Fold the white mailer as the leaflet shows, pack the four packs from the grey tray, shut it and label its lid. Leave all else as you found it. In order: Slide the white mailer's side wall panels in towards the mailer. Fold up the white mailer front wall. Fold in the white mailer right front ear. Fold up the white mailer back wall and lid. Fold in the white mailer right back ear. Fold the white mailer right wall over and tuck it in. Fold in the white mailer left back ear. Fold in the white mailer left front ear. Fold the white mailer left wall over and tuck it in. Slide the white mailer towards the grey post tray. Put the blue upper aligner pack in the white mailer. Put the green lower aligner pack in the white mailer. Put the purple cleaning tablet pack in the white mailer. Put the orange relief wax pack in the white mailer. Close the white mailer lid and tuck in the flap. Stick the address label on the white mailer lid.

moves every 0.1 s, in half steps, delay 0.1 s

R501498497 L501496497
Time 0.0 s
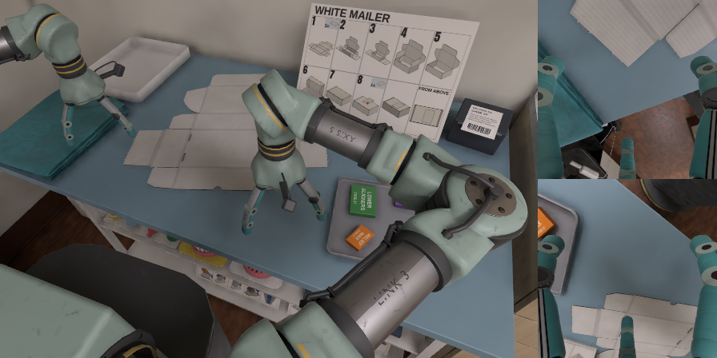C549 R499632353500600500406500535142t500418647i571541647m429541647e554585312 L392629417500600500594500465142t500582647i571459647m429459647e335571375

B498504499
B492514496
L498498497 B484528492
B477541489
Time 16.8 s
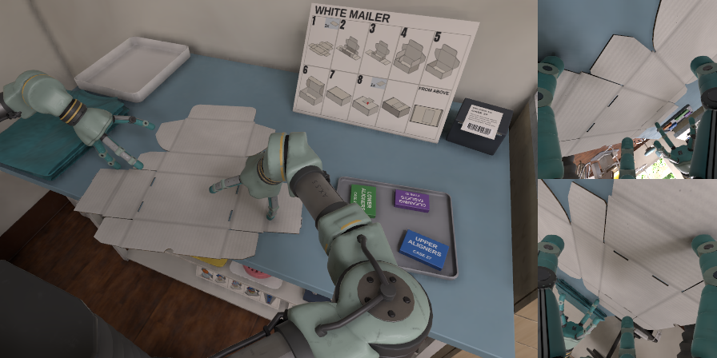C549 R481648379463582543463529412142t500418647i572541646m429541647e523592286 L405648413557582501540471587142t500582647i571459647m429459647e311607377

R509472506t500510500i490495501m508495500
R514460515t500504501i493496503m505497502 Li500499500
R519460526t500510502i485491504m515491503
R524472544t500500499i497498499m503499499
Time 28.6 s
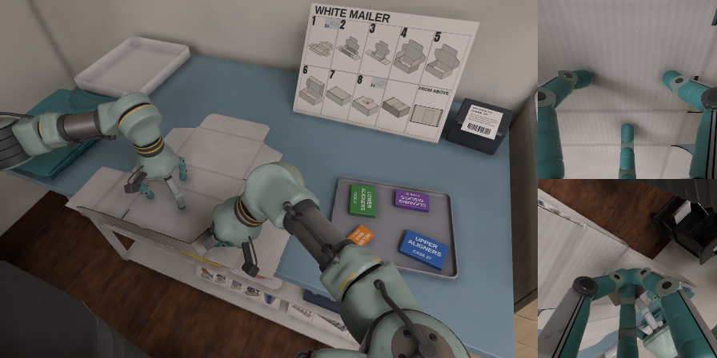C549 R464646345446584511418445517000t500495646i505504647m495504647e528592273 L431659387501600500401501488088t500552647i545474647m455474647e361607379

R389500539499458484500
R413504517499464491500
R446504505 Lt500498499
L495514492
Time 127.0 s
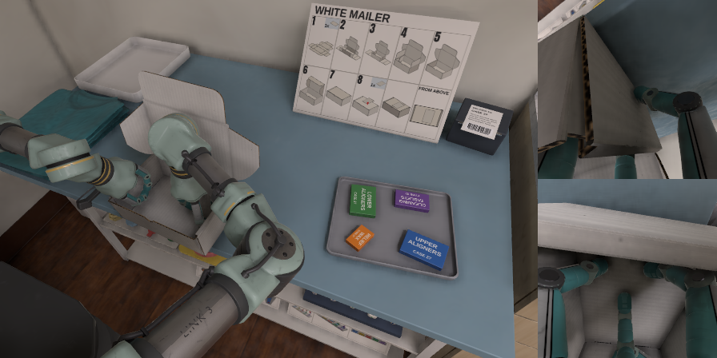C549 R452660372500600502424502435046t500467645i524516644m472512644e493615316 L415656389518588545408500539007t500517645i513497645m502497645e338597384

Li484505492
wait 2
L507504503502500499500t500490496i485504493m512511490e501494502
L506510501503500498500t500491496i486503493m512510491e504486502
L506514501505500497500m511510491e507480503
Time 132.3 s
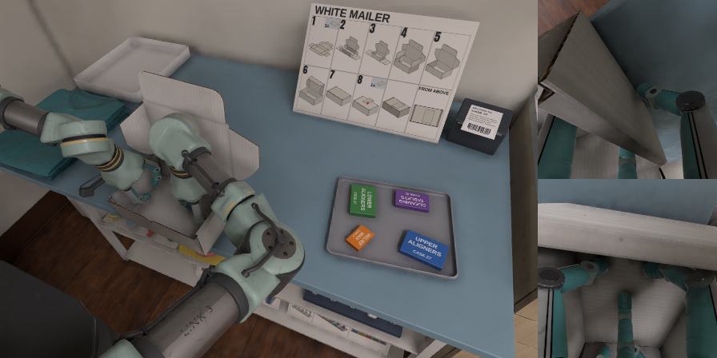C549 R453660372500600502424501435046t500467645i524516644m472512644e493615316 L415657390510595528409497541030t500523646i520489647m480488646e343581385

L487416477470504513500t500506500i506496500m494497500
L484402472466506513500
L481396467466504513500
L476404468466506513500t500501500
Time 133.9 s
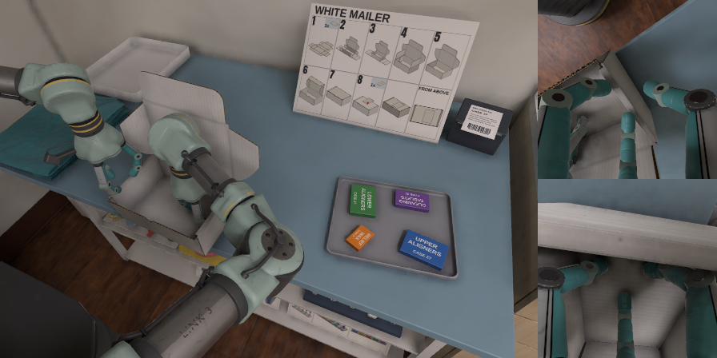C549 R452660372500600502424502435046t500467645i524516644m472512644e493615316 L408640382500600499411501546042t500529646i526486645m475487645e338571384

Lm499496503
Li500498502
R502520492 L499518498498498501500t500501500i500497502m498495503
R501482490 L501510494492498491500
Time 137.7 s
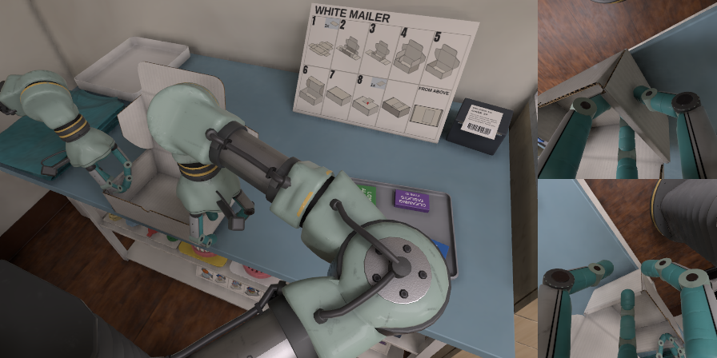C549 R473622337500600500400500495037t500473647i523513646m477514646e522575288 L408643380527595486413530539003t500516645i505496646m494496646e322582383

L499496498
hold
hold
B501495503
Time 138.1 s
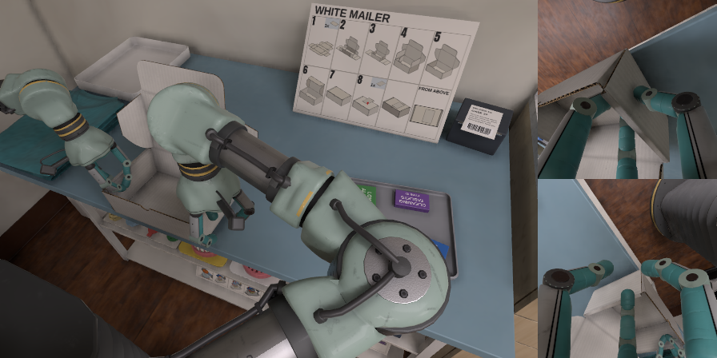C549 R473622337500600500400500495037t500473647i523513646m477514646e522575288 L408643380527595486413531538003t500516645i505496646m495496646e322582383

B502487508
L501498497502500499500t500477487 B505477515
B507467521
B509458526
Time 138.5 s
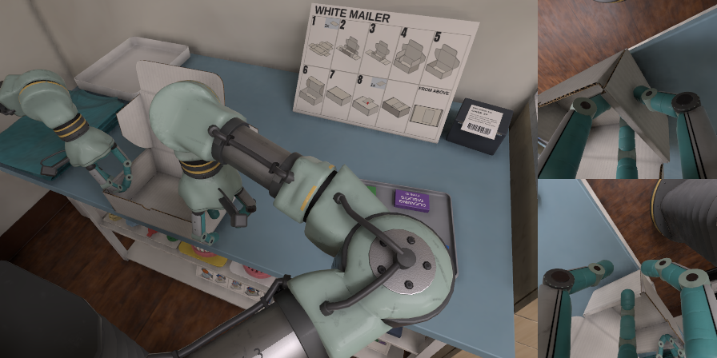C549 R475622338501600500400501492037t500473647i523513646m477514646e529575291 L410643380528595487412531536003t500516645i505496646m495496646e325582379

B510449531
B512443536
B514437540
B515433542
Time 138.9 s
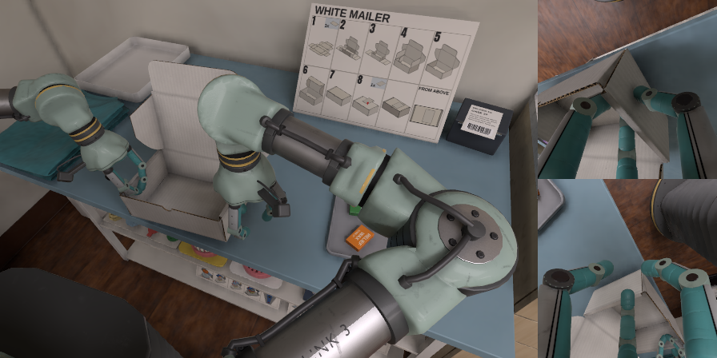C549 R490622341500600500401500483037t500473647i523513646m477514646e547575300 L420643377529595490409531528003t500516645i505496646m495496646e336582368

B516430544
B516428545
L502496499 B517428545
R501498497 B516429544
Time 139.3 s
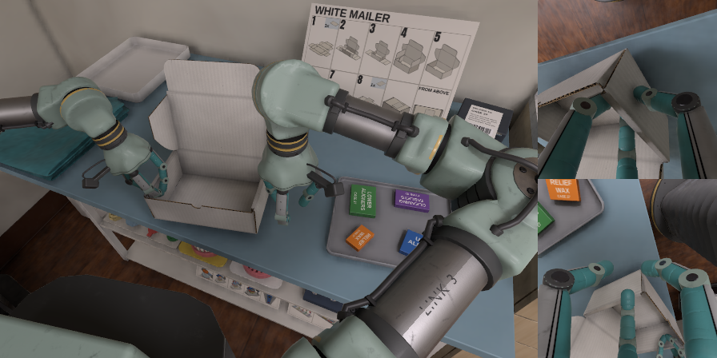C549 R508622348500600500404500471037t500473647i523513646m477514646e570575315 L434643375530595493406531516003t500516645i505496646m495496646e352583356

B516432543
B514437541
B513442537
B511449532
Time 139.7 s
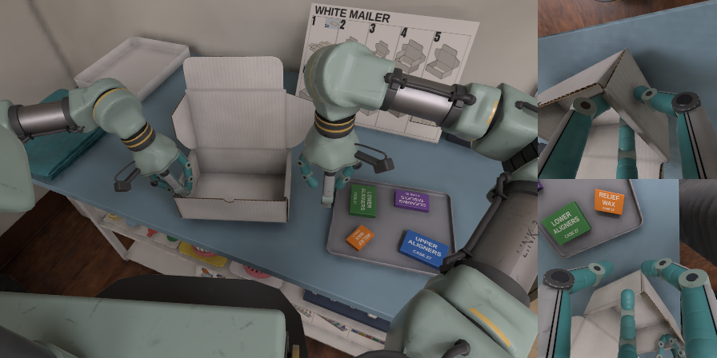C549 R524622357500600500408500460037t500473647i523513646m477514646e589575331 L448643375530595497405530505003t500516645i505496646m495496646e368582346

B509456527
B507465522
B505474516
B503484510
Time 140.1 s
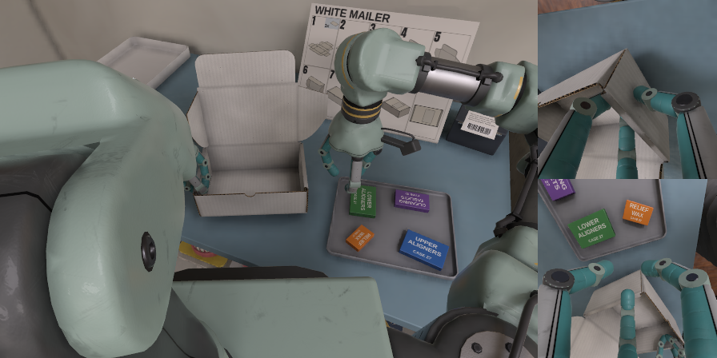C549 R534622363500600500411500454037t500473647i523513646m477514646e599575341 L457643376530595499405530498003t500516645i505496646m495496646e377582342

hold
hold
hold
hold
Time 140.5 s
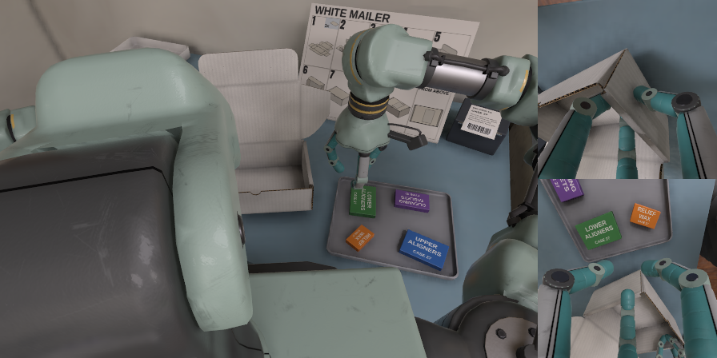C549 R535622364500600500412500453037t500473647i523513646m477514646e600575342 L458643376530595499405530497003t500516645i505496646m495496646e378582341

hold
L503510501512500500500
L502524499519500500500
L499532496521500498500
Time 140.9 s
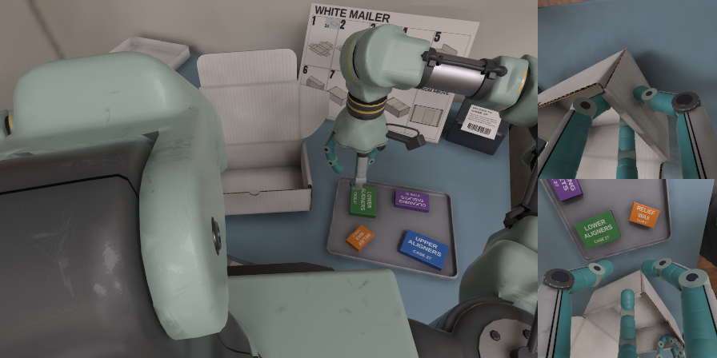C549 R535622364500600500412500453037t500473647i523513646m477514646e600575342 L457644376531595501405531498003t500516645i505496646m495496646e378583341

L498532494
L499522496
L499512498503500501500i473517476m527517476
Lt500486492i483511485m517511485
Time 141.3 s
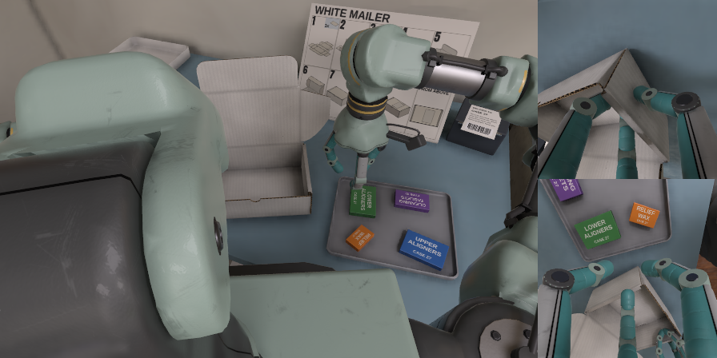C549 R534622364500600500412500453037t500473647i523513646m477514646e600575342 L457648376531595508405531500003t500516645i505496646m495496646e376586340

Lt500502499i505499497m496499497
Lt500513501i520490501m481490501
Lt500515502i522489502m479489502
Lt500513501i520490502m481490502
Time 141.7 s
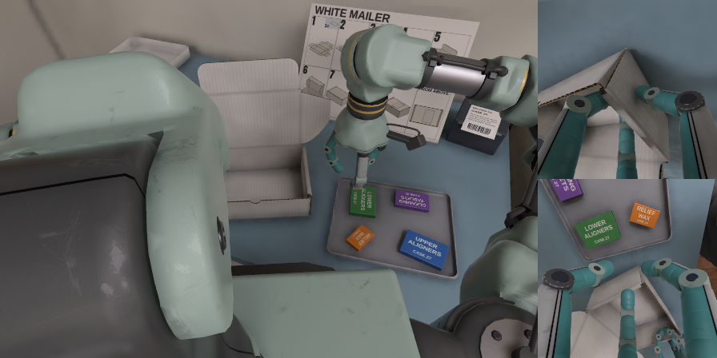C549 R535622364500600500412500453037t500473647i523513646m477514646e600575342 L457649376530595509405530500014t500521645i510493644m490493644e377586340

Lt500505501i510495501m491495501
Lm497499500
L499492496t500499500i501499500
L497462492i499500500
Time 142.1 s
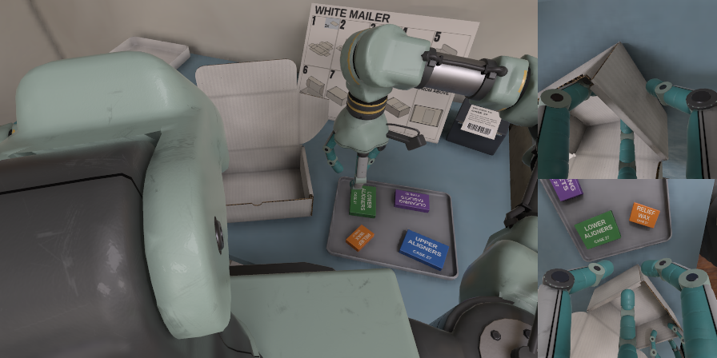C549 R534622364500600500412500453037t500473647i523513646m477514646e600575342 L457649376530595509405531500048t500532647i528484647m472484647e377586340

L492426488i499500500
L479400483t500496499i495503499m505503499
L461392478497500499500t500492498i491506497m510505497
L431404468493500500500t500497499i497502499m504502499
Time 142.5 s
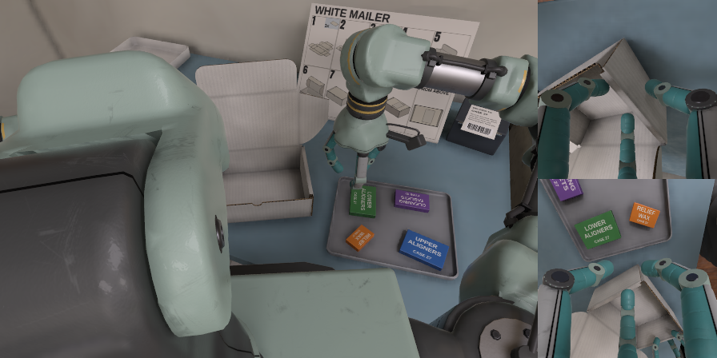C549 R535622364500600500412500453037t500473647i523513646m477514646e600575342 L456639375530595509405531500042t500529646i525485646m475486646e374580338

L404418460488500500500t500492498i490506497m510505497
L386430453486500500500t500501501i500500501m500500501
L383436453487500499500t500495499i493504498m507504498
L412454464490500499500t500504502i505497503m495497503
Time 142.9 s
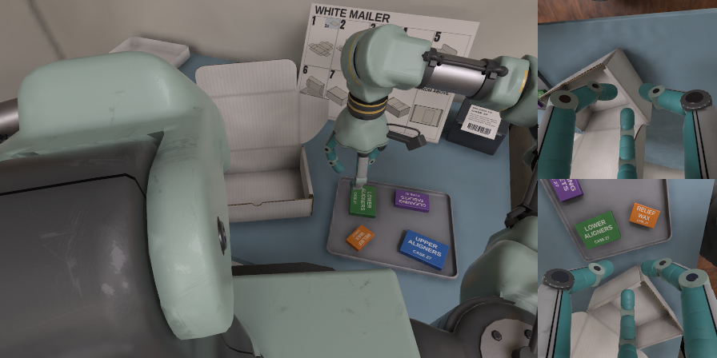C549 R535622364500600500412500453037t500473647i523513646m477514646e600575342 L444628370530595505405530499027t500523645i518490644m482490644e366575330

L450472478i505497502m495497502
L481488489
hold
hold
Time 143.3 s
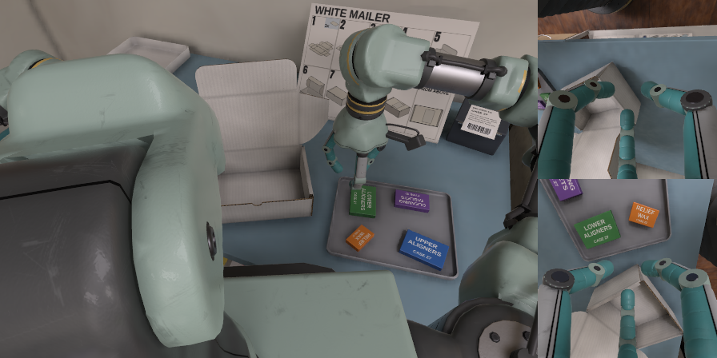C549 R534622364500600500412500453037t500473647i523513646m477514646e600575342 L433622366531595501405531497036t500527647i522487646m478487646e360573322

hold
R524510482t500496500i504502500m496502500
R548526468
R581544452t500488500i510506500m489506500
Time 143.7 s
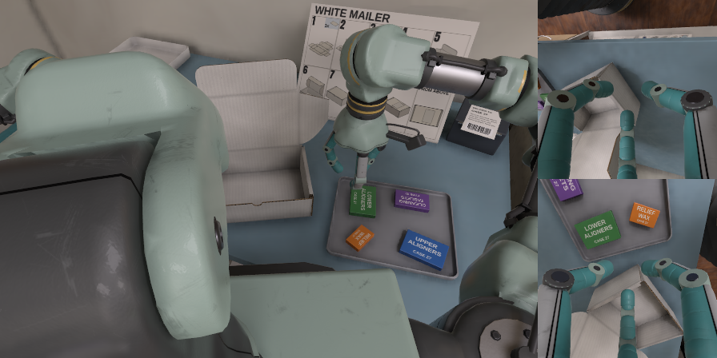C549 R535622364500600500412500453039t500472647i524513646m477514646e600576342 L433622366531595500405531497037t500527647i523487646m477487646e360573322

R600556441t500496500i503502500m497502500
R614564433t500491500i508505500m492504500
R618568428t500486500i513508500m487507500
R619568427t500486500i513508500m487507500
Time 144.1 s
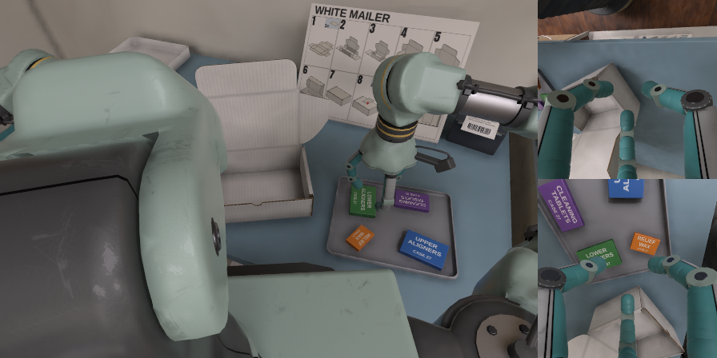C549 R548630357500600500412500453056t500464647i531518646m469518647e612582330 L433622366531595500405531497037t500527647i523487646m477487647e360573321

R611566429m491505500
R582548446
R547526466
hold
